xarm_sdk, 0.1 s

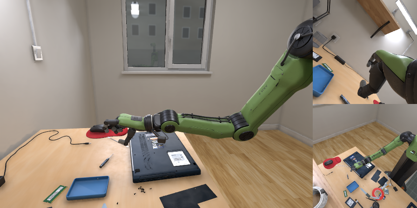R 640 -337 888, 68 -18 -71, 72 2 69, 31, tips 16 16 107, 16 78 108, 6 44 74, -10 40 66. Camera 543 244 1181, -11 -96 -27, -99 12 1
arm.set_servo_cartesian([639.9, -337.4, 887.8, 135.5, 8.4, 83.3])
arm.set_gripper_position(271)
arm.move_thumb(16.0, 15.5, 107.0)
arm.move_index(15.9, 78.4, 107.6)
arm.move_middle(6.5, 43.8, 74.5)
arm.move_ring(-10.1, 40.2, 66.1)

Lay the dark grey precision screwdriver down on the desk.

finish()
